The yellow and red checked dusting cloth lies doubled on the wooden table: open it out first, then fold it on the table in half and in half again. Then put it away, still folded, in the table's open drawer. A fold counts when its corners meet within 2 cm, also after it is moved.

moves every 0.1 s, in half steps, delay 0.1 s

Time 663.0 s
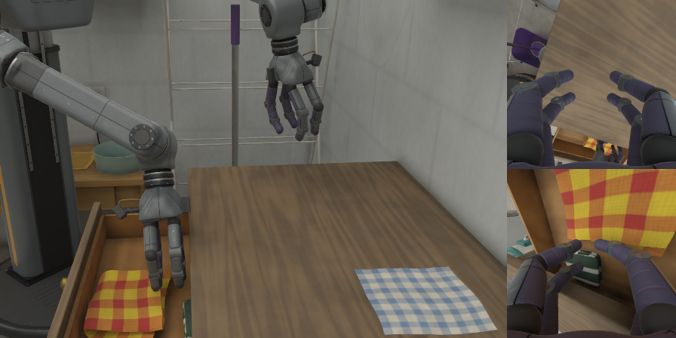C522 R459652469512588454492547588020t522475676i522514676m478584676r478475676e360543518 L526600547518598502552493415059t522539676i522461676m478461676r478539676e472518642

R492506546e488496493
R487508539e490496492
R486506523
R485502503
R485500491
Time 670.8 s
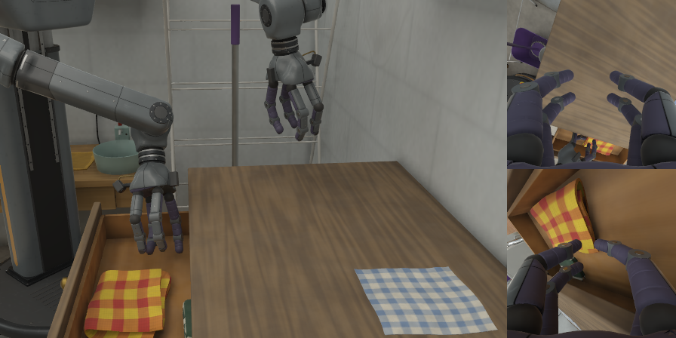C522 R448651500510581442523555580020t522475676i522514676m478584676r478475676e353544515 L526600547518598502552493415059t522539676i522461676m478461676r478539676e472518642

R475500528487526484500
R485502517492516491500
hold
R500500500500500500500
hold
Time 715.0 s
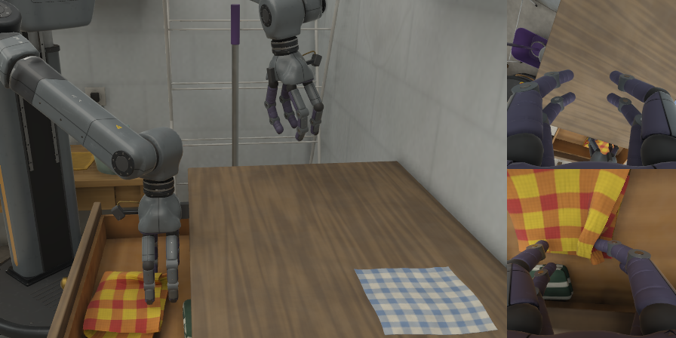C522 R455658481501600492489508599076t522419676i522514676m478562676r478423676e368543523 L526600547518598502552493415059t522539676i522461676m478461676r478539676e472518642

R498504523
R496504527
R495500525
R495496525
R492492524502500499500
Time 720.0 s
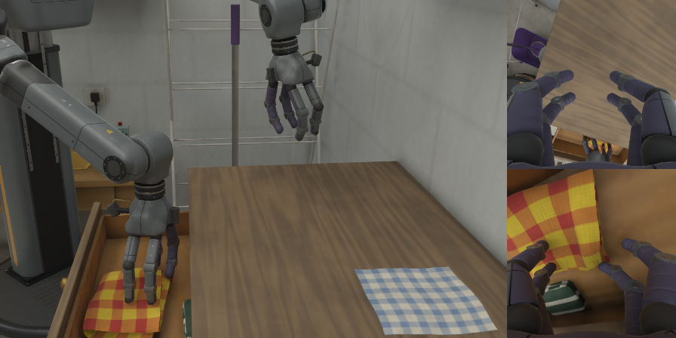C522 R450661484501600494520506598122t522419676i522560676m478521676r478423676e362544520 L526599547518598502552493415059t522539676i522461676m478461676r478539676e472518642

hold
hold
hold
Rm500512500
hold
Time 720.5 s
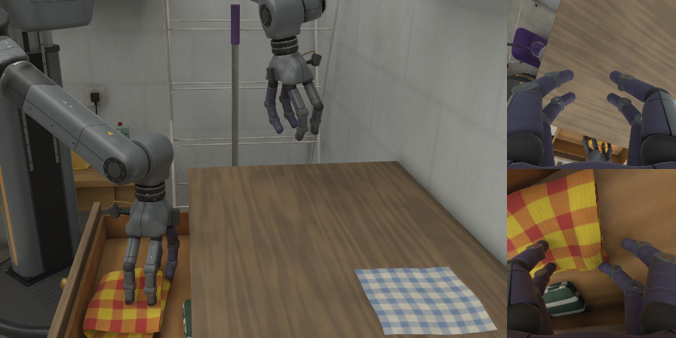C522 R450661484501600494520506598122t522419676i522560676m478521676r478422676e363544521 L526599548518598502552493415059t522539676i522461676m478461676r478539676e472518642

Rm500513500
Rm500509500
hold
hold
Rt500501500
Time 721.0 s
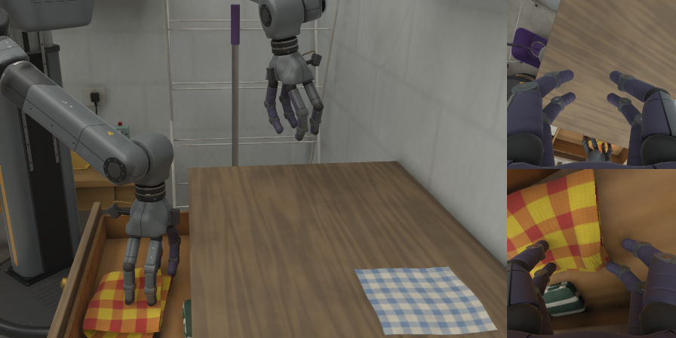C522 R450661484501600494520506598122t522419676i522560676m478537676r478422676e363544521 L526599548518598502552493415059t522539676i522461676m478461676r478539676e472518642

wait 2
R498494501
R498486501
R500476500
R500470500
R500472500t500501500
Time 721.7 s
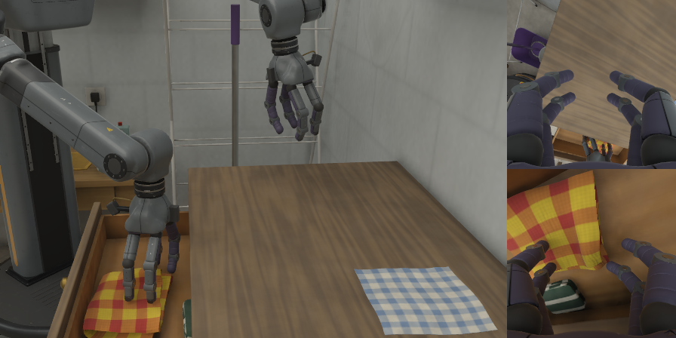C522 R450659484501600494520506598121t522419676i522560676m478537676r478422676e361543519 L526600547518598502552493415059t522539676i522461676m478461676r478539676e472518642

R500482500
R500490500
hold
hold
hold
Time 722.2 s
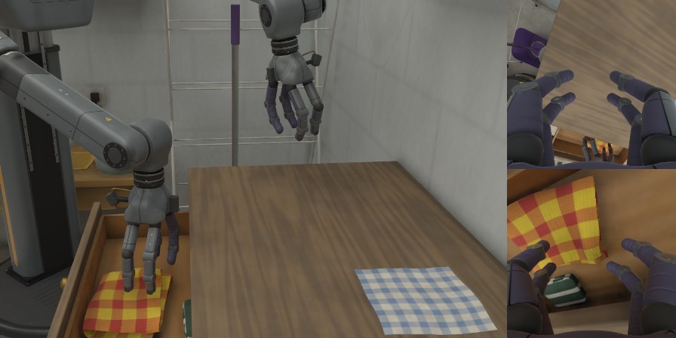C522 R450654484501600494520506598120t522421676i522560676m478537676r478422676e359541517 L526600547518598502552493415059t522539676i522461676m478461676r478539676e472518642

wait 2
Rm500489501
hold
Rm500489500
Rm500490499
hold
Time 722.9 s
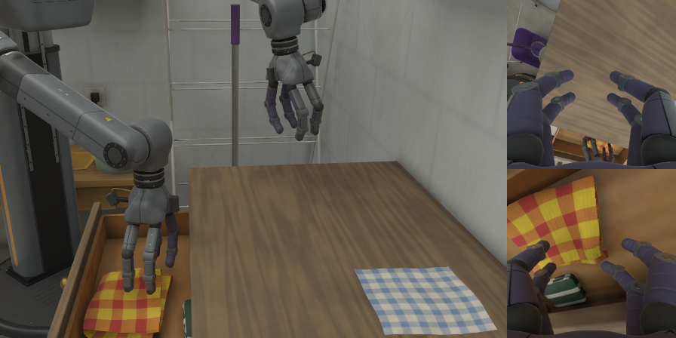C522 R450654484501600494520506598120t522421676i522560676m478526676r478422676e359541517 L526599547518598502552493415059t522539676i522461676m478461676r478539676e472518642

Rm500495500
Rt500499500
hold
hold
R502508499496498500500
R502516496
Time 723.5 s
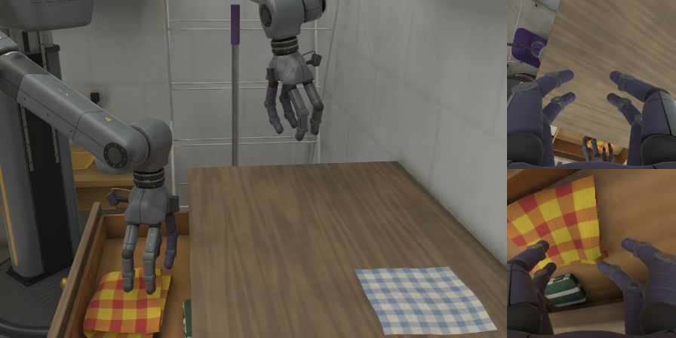C522 R450654484501600494520506598121t522419676i522560676m478520676r478422676e359541517 L526599547518598502552493415059t522539676i522461676m478461676r478539676e472518642

R502520499496500500500
R498520501
R497520502497500499500
R497520502
R498520501
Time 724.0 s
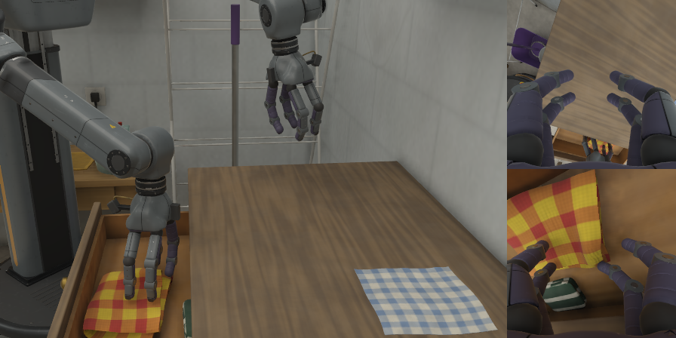C522 R450659484501600491519509598121t522419676i522560676m478520676r478422676e361543519 L526600547518598502552493415059t522539676i522461676m478461676r478539676e472518642

R498516501
R498510501
hold
hold
hold
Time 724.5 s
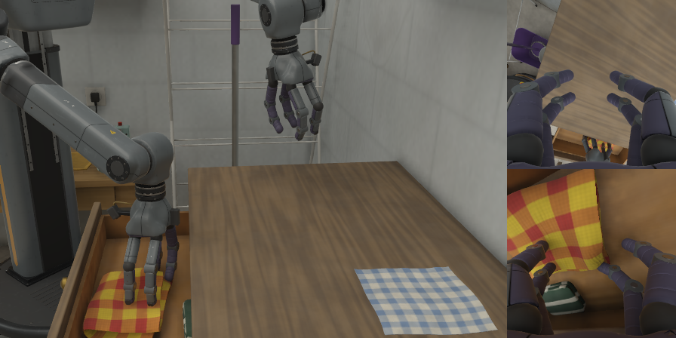C522 R450662484501599490519510598122t522419675i522560676m478518675r478422676e362544520 L526599548518598502552492415059t522539676i522461676m478461676r478539676e472518642

R499506498503500501500
R499506498506500501500
hold
hold
Rm500512500
hold
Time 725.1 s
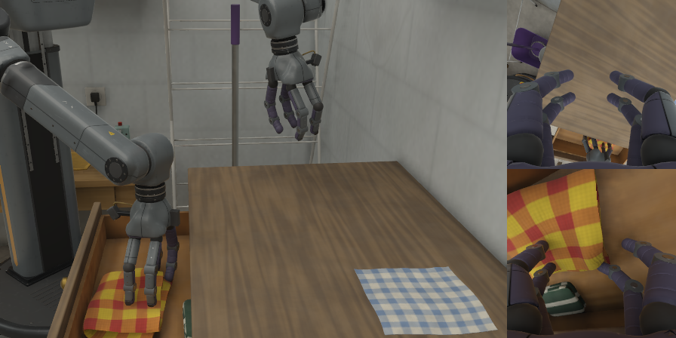C522 R450662484501600492519508598122t522419675i522560676m478518675r478422676e363544521 L526599548518598502552492415059t522539676i522461676m478461676r478539676e472518642

Rm500513501
Rm500514501
hold
hold
hold
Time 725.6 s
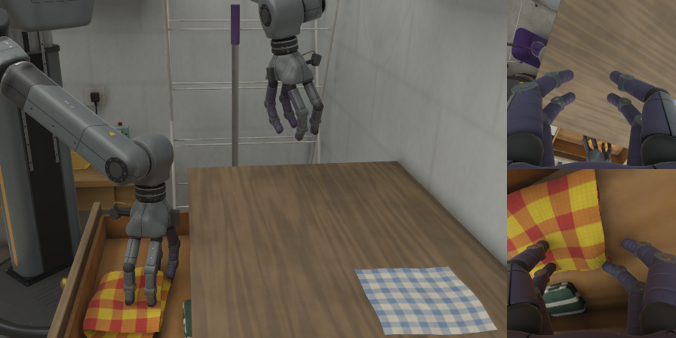C522 R450662484501600491519508598121t522420676i522560676m478530674r478422676e363544521 L526599548518598502552492415059t522539676i522461676m478461676r478539676e472518642

hold
hold
R498498501
R498488501
R498478501m500504501
R498468501
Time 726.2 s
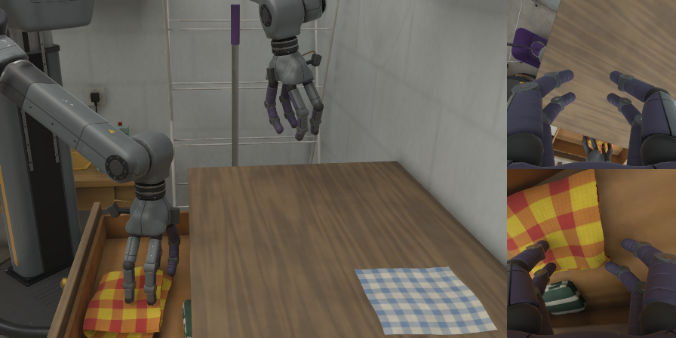C522 R450660484501600492519508598122t522419676i522560676m478535675r478422676e362544520 L526600547518598502552493415059t522539676i522461676m478461676r478539676e472518642

R500458500
R500456500t500501500
R500470500
hold
R498500501
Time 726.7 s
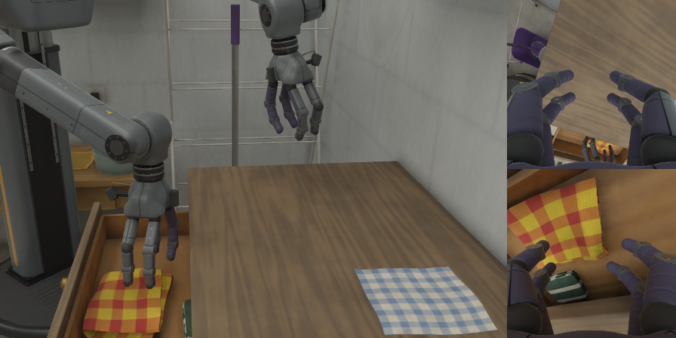C522 R450651484501600492519508598121t522420676i522560676m478537676r478422676e358539515 L526599547518598502552493415059t522539676i522461676m478461676r478539676e472518642

hold
hold
R500496500
R500490500
R500490500
hold
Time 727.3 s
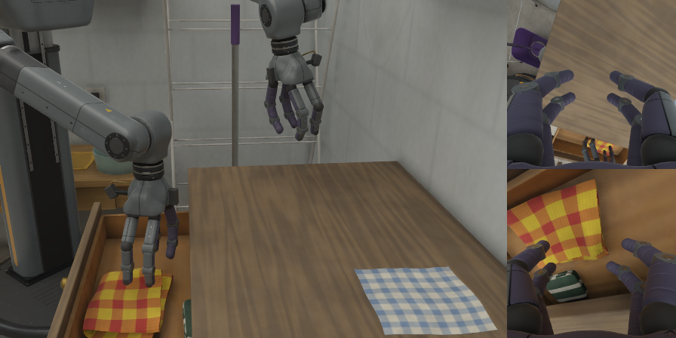C522 R450650484501600492519507598120t522420676i522560676m478537676r478422676e357538515 L526599547518598502552493415059t522539676i522461676m478461676r478539676e472518642

hold
Rt500505500i500496500m500506500r500504500
Rt500524502i500481500m500518501r500517503
Rt500524502m500518501r500520503
Rt500521500m500514500r500520502
Rt500511499r500520501
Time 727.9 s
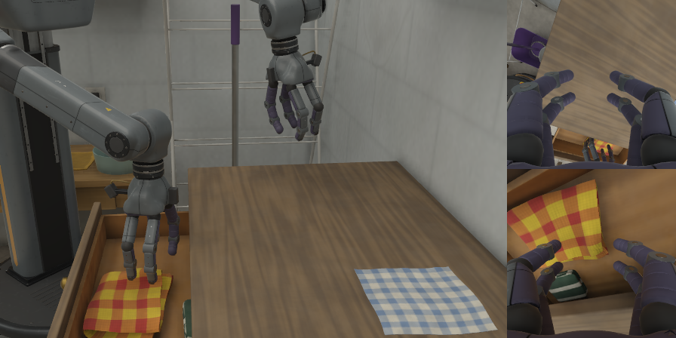C522 R450650484501600492519507598082t522443678i522544676m478552677r478438678e357538515 L526599547518598502552493415059t522539676i522461676m478461676r478539676e472518642

Rr500520500
Rt500503499r500518499
Rr500517499
Rr500515499
Rr500514499
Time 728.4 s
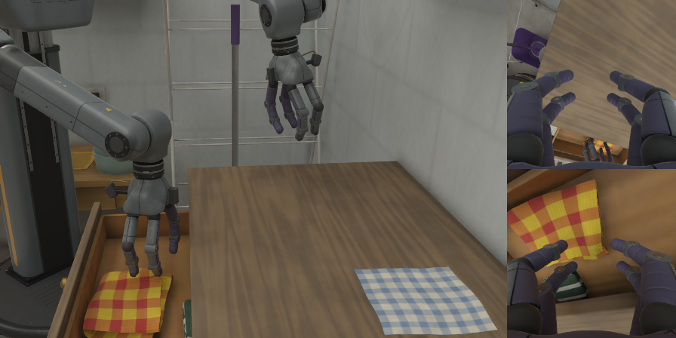C522 R450650484501600492519507598071t522452676i522541676m478556676r478466678e357538515 L526599547518598502552493415059t522539676i522461676m478461676r478539676e472518642

Rr500514499
Rr500514498
R498500501500504500500
R492500510502516499500r500506499
R483498518503530498500
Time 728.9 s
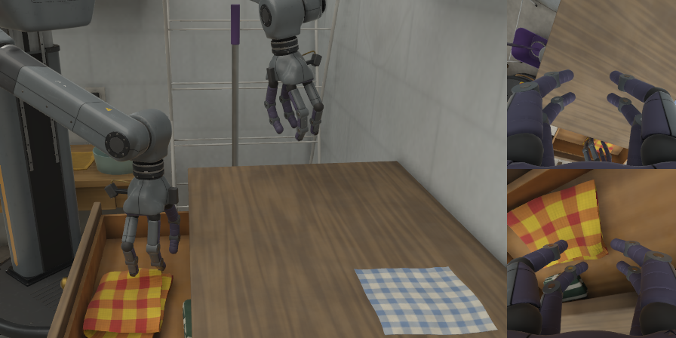C522 R450650484501600493522507597071t522452676i522541676m478557676r478485676e357538515 L526600547518598502552493415059t522539676i522461676m478461676r478539676e472518642

R480498520506536498500
R480500520506536498500
R482502521504536500500
R484502520504536500500
R485500521504536500500
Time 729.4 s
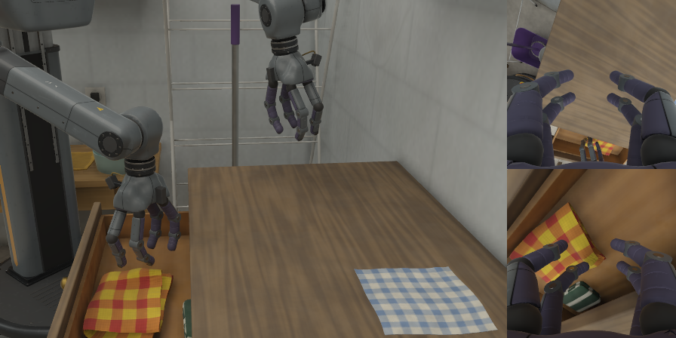C522 R445650490501600496553503585071t522452676i522541676m478557676r478486676e351538512 L526599547518598502552493415059t522539676i522461676m478461676r478539676e472518642

R485500521504536500500
R489500519504536500500
R489500516503538501500
R491502520503536501500
R493504519503536501500
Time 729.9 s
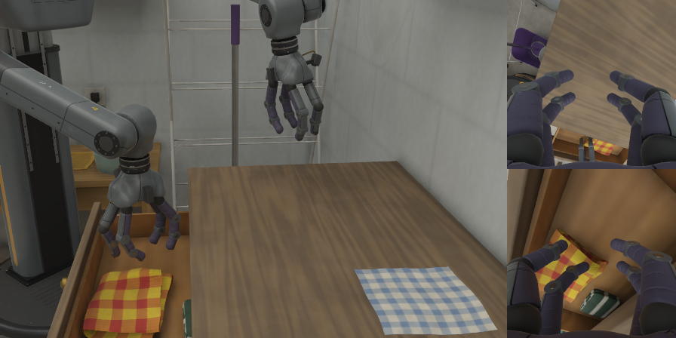C522 R441650495500600499580500560071t522452676i522541676m478557676r478486676e347538510 L526599547518598502552493415059t522539676i522461676m478461676r478539676e472518642

R495506518500536500500
R496512517500536500500
R499520517500536500500
R501528516500536500500
R501530516500534500500
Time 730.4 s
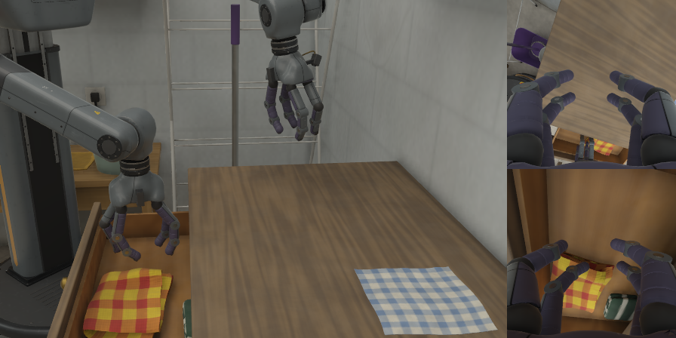C522 R441654500500600500596500529071t522452676i522541676m478557676r478486676e346540511 L526599547518598502552493415059t522539676i522461676m478461676r478539676e472518642

R503530515500530500500
R503518508500518500500
hold
hold
R498500501500500500500
hold
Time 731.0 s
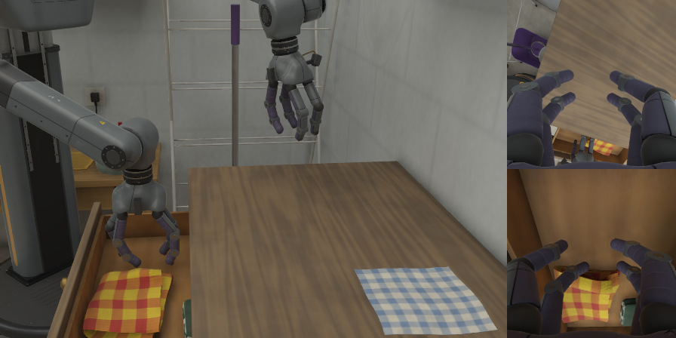C522 R441659503500600500599500511071t522452676i522541676m478557676r478486676e348543513 L526599547518598502552493415059t522539676i522461676m478461676r478539676e472518642

R500500500r500492500
hold
hold
hold
hold
hold
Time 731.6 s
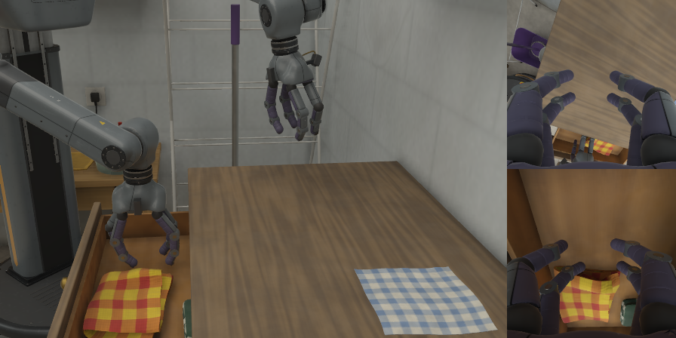C522 R441659503500600500599500511071t522452676i522541676m478557676r478478676e348543513 L526599547518598502552493415059t522539676i522461676m478461676r478539676e472518642

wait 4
R499500491502500492500
R497500481501500487500
R496500476502500489500
R499500477502500492500
R499500477
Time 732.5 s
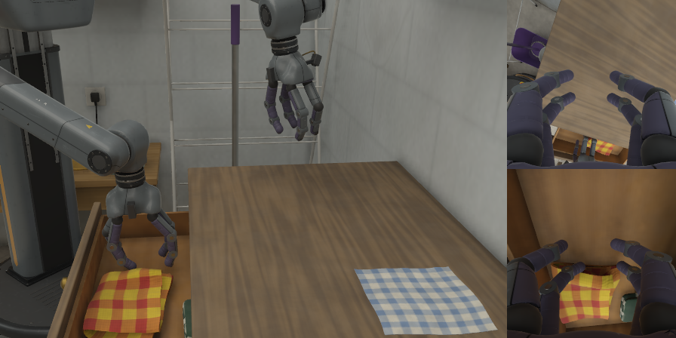C522 R441659499507600501599493511071t522452676i522541676m478557676r478478676e344543512 L526599547518598502552493415059t522539676i522461676m478461676r478539676e472518642

R503500479
R503500479
R501500480
hold
R501498497
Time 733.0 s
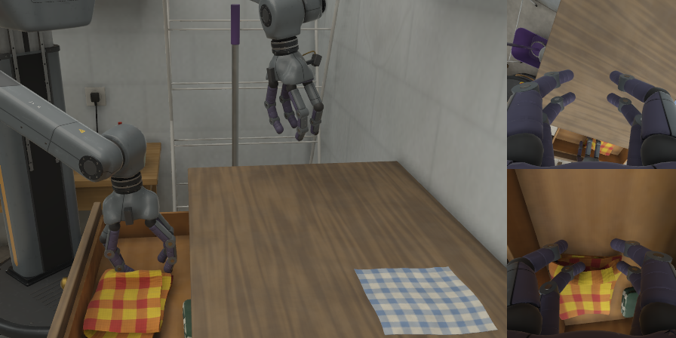C522 R441659493508600501599492511071t522452676i522541676m478557676r478479676e344544512 L526599547518598502552493415059t522539676i522461676m478461676r478539676e472518642

hold
hold
hold
hold
R498500508
R498500518
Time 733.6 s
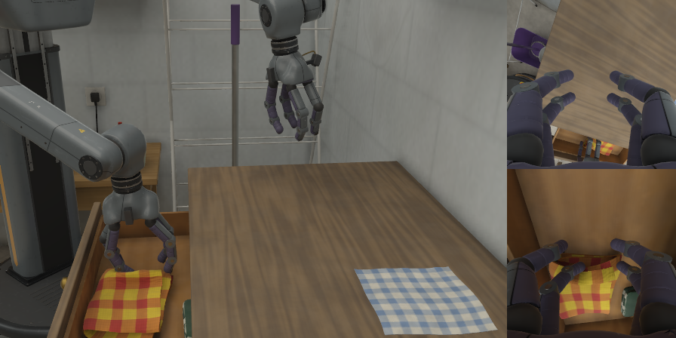C522 R441659493508600501599492511071t522452676i522541676m478557676r478479676e344544512 L526599547518598502552493415059t522539676i522461676m478461676r478539676e472518642

R498498523
R498498523
R498498523499500503500
R500498522
R502496522499500506500
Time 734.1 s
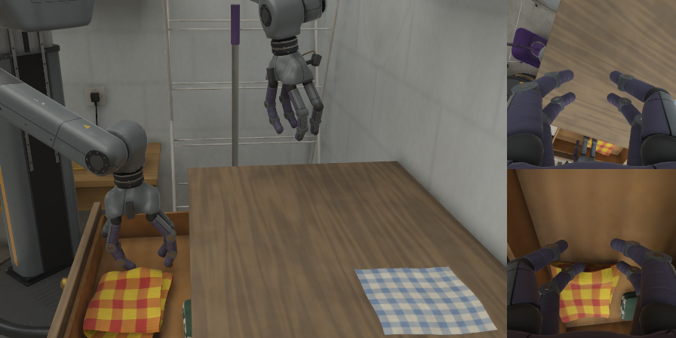C522 R441659499507600501599493511071t522452676i522541676m478557676r478479676e343543512 L526599547518598502552493415059t522539676i522461676m478461676r478539676e472518642

R500498519500500507500
R501498513500500504500
hold
hold
hold
Rm500496500r500496500
